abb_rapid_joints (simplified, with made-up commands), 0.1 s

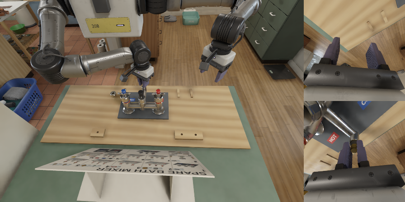R joints 76 -10 -97 103 -105 89 -31, 289 168 966, 0 0 -100, -58 -81 0, 15. L joints 91 90 -89 125 91 -92 -16, 357 451 1083, 0 0 -100, -77 -64 0, 60. Torso joints 387. Base. Camera 816 253 1485, -62 -6 -78, -4 100 -5
T_ROB_R: MoveAbsJ [75.7,-9.5,-96.6,103.2,-104.7,89.4,-30.8], v10, fine, tool0;
T_ROB_R: g_MoveTo 14.8;
T_ROB_L: MoveAbsJ [91.3,90.1,-89.2,124.5,91.2,-91.6,-15.7], v10, fine, tool0;
T_ROB_L: g_MoveTo 60.4;
Set_torso [386.7];
Set_base [0.0,0.0,0.0];

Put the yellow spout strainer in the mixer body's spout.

T_ROB_R: MoveAbsJ [74.6,-9.3,-96.6,103.1,-105.7,89.7,-31.0], v50, fine, tool0;
T_ROB_R: g_MoveTo 10.2;
T_ROB_L: MoveAbsJ [91.2,90.1,-89.3,124.5,91.0,-91.5,-15.7], v10, fine, tool0;
Set_torso [387.8];
Set_base [-0.1,0.0,0.0];
